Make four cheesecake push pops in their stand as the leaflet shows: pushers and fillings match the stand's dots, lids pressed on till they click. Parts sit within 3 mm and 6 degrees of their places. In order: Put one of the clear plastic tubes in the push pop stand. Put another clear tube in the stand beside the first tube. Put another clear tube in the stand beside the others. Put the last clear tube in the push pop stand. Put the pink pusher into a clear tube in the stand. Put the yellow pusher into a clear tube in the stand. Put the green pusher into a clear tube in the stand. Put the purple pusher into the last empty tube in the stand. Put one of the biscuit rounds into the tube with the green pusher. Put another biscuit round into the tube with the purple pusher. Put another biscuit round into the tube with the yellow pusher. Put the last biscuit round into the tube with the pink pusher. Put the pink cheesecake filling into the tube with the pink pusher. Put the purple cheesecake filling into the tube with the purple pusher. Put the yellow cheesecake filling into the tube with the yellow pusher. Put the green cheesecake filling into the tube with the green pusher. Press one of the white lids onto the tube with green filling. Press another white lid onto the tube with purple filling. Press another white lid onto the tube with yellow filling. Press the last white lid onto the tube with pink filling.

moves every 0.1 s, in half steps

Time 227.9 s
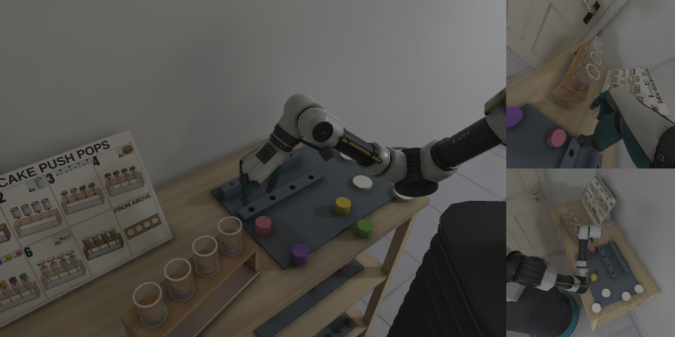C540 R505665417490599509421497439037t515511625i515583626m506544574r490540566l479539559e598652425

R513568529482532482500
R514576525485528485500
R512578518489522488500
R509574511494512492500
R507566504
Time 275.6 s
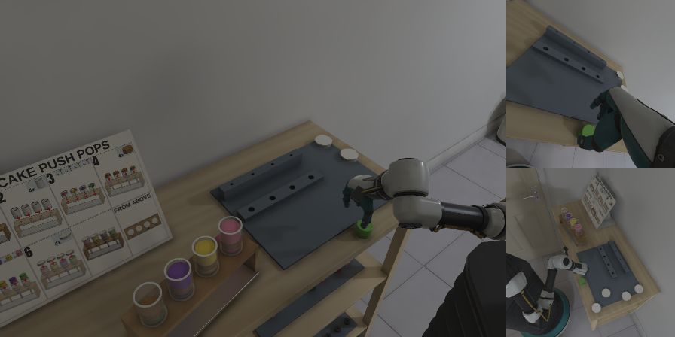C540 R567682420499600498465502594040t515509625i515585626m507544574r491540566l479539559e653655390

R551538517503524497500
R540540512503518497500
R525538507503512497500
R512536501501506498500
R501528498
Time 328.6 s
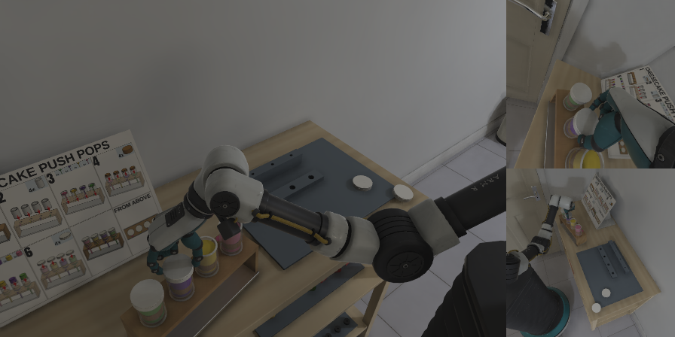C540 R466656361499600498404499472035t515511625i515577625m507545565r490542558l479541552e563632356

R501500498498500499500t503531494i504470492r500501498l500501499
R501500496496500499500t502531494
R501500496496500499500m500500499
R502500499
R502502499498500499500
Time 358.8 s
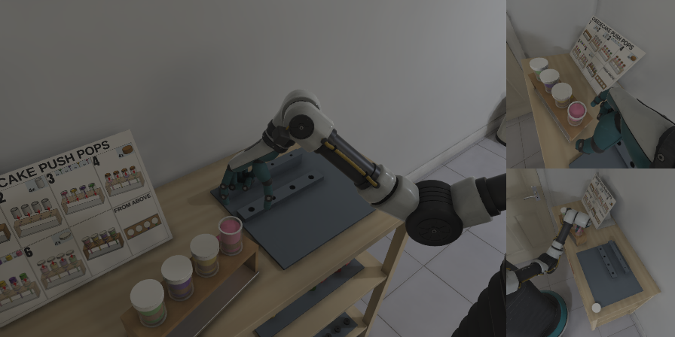C540 R500648397500593462404511526050t515502624i515591625m506543574r490540566l478539560e586636377

R572514547489540495500
R573514544489540495500
R573512544490540493500
R575512542491542493500
R576514540493542494500
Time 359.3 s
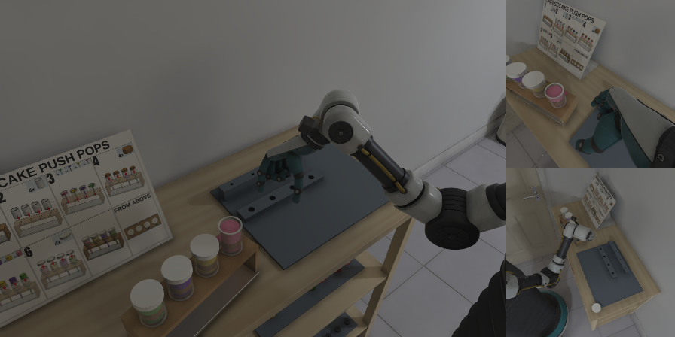C540 R518652408489589456420518557050t515502624i515591625m506543574r490540566l478539560e602647384

R576516538493540494500
R577514543495540495500
R579514545495540495500
R581516544498542493500
R582518542498542493500
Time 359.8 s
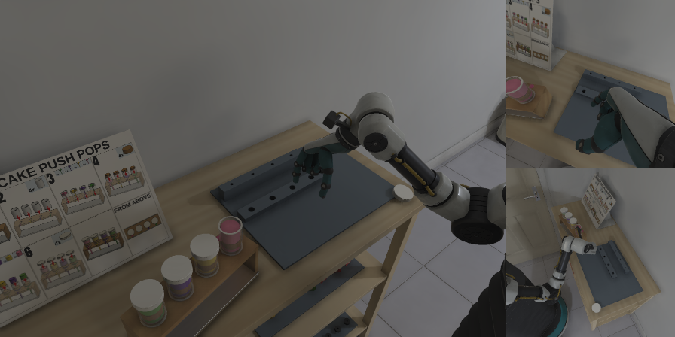C540 R536657419478588459445524580050t515502624i515591625m506543574r490540566l478539560e621653392

R580518541500542492500
R579520543500542492500
R582522542502542492500
R584522541503540490500
R582520540505540491500
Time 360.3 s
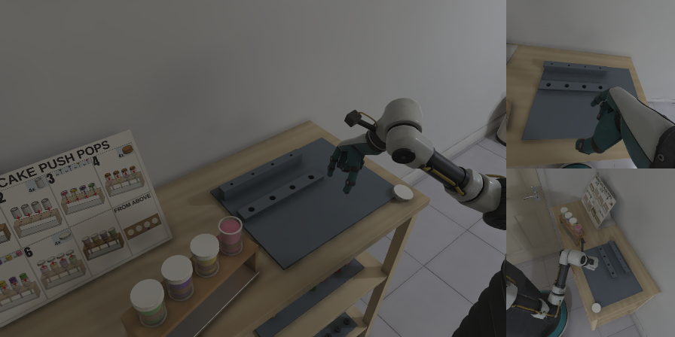C540 R556662430471590469478525594050t515502624i515591625m506543574r490540566l478539560e642654401

R582520540505542491500
R583522538505542491500
R581524538505540491500
R579528537505542489500
R577532536505542489500
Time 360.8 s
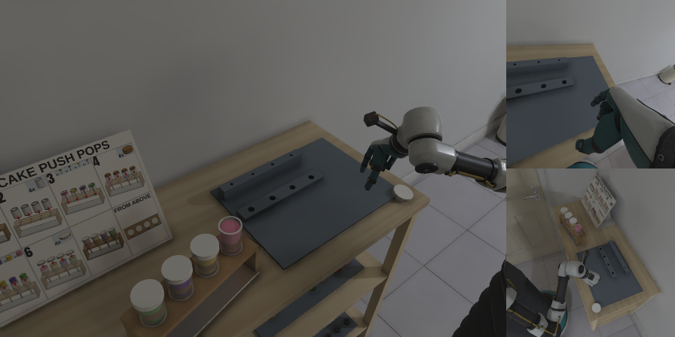C540 R576669441469594483514522597050t515502624i515591625m506543574r490540566l478539560e662646410

R576536534505542491500
R576538534507540491500
R578538535507540491500
R579538535507540491500
R581538538509540492500
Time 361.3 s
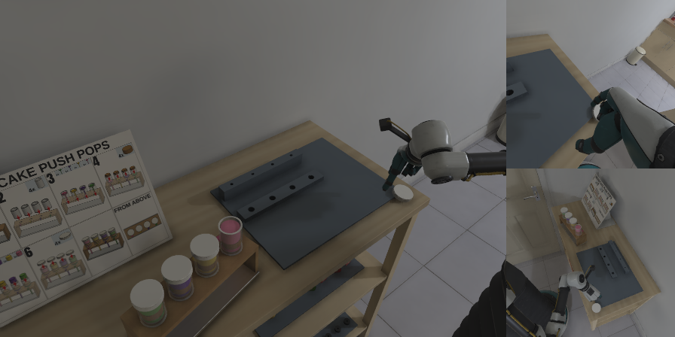C540 R596679450472596498547515587050t515502624i515591625m506543574r490540566l478539560e677634417

R575538536510538493500
R570538532510534493500
R557538527510528494500
R544542521509522496500
R528542510505514497500
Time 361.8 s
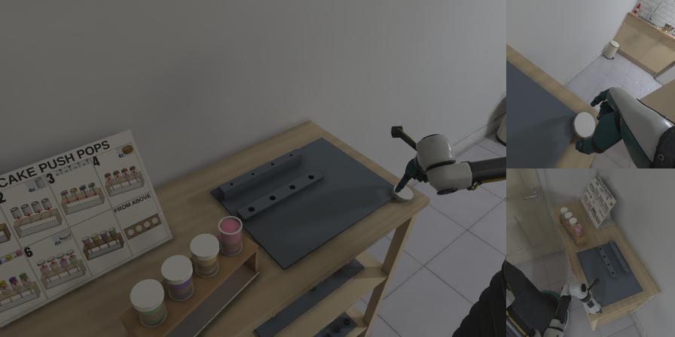C540 R612690458477597512568506573050t515502624i515591625m506543574r490540566l478539560e683630417

R514538502502506499500
R503532497
R499526496
R495516496
R497506497501500498500
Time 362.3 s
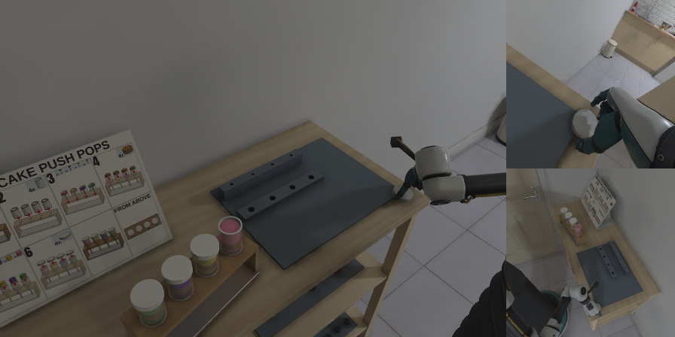C540 R613696458478597513569506573050t515502624i515591625m506543574r490540566l478539560e682638409

R496502499
hold
hold
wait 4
R497498497
R494498498
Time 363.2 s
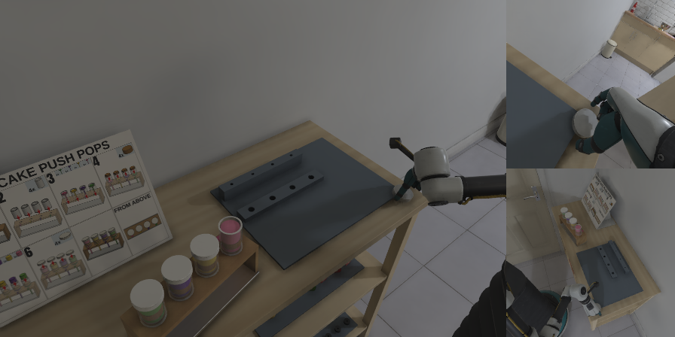C540 R613697458479597513569505573050t515502624i515591625m506543574r490540566l478539560e682640408

hold
R496498499
hold
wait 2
R498502499t500505500i500495500
R498506501
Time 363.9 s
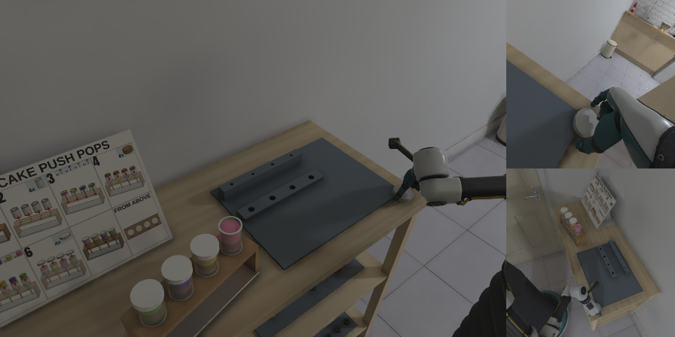C540 R612697458479597513569505573046t515505624i515588625m506543574r490540566l478539560e681641407

R498506501t500505500i500495500
R498502499t500505500i500495500
Rt500505500i500495500
Rt500504500i500495500
Rt500504500i500495500
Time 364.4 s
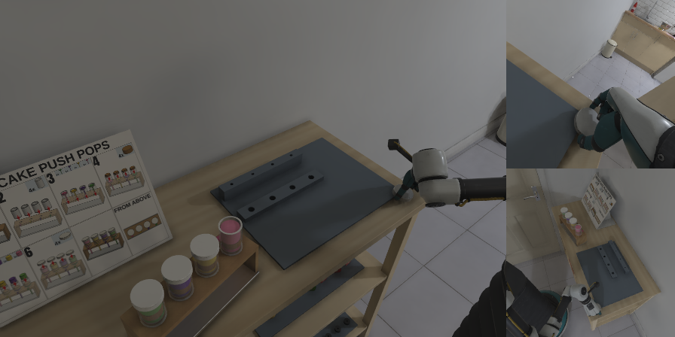C540 R612698459479597513569505573037t515511624i515581625m506543574r490540566l478539560e681641407

R498498499t500499500i500499500
Rt500504500i500496500m500500499r500500499l501501499
Rt500507500i500493500m500500497r500500497l501500497
Rl501500497
Rt501509499i501493499m500500497r500500497
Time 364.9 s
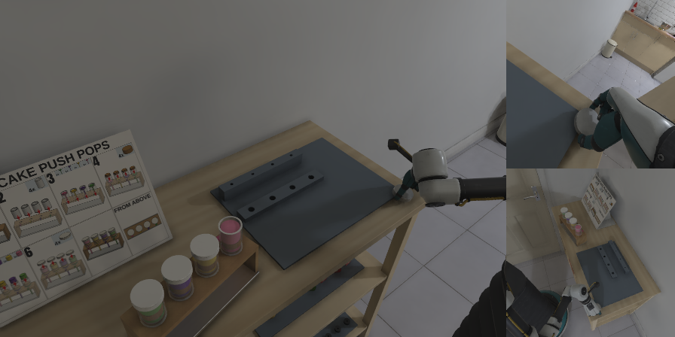C540 R612698459479597513569505573035t515511624i515580626m506543571r490540563l479539557e681641407

Ri501492499m500500497r500500497l500500497
Rm500500497
R499498498m500500497r500500497l500500498
hold
Rt500507500m500500497r500501498l500501499
R498494499
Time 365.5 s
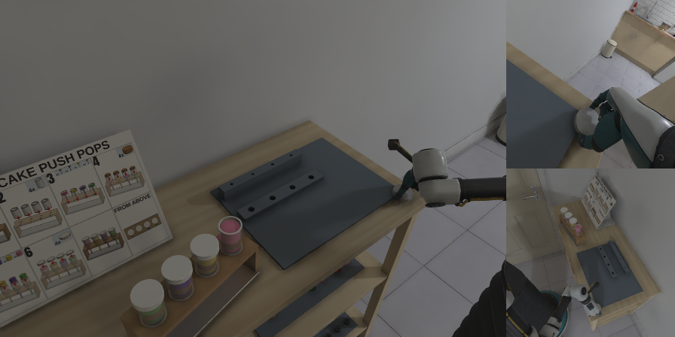C540 R612698459479597513569505573035t515512624i515580625m506543566r490541559l479540553e681641407

R498486499
R494476498t500508499m500501499r500501499l500501499
R489468495500498500500
R476466489498492501500
R464466481496486501500
